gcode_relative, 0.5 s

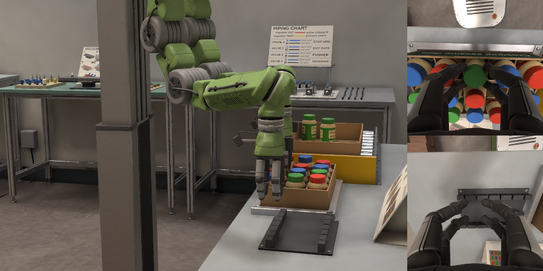R 363 -441 62, 0 -1 -100, 9 100 0, 24, tips 19 -20 146, 18 20 146, -18 20 146, -18 -20 147. L 369 -63 36, 0 0 -100, 10 99 0, 28, tips 19 22 146, 18 -22 147, -18 -21 146, -18 21 146. Base. Camera 454 -1881 474, -17 97 -19, 99 17 -1

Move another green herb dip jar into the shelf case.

T1 G91 G1 X0.0 Y0.0 Z0.0 A0.0 B0.0 C0.0 S24.2
T2 G91 G1 X7.3 Y22.7 Z39.8 A0.0 B0.0 C0.0 S44.5
T2 M100 (thumb) -0.4 8.3 0.1
T2 M100 (index) 0.0 -9.1 0.2
T2 M100 (middle) 0.0 -10.4 0.2
T2 M100 (ring) 0.0 8.6 0.2
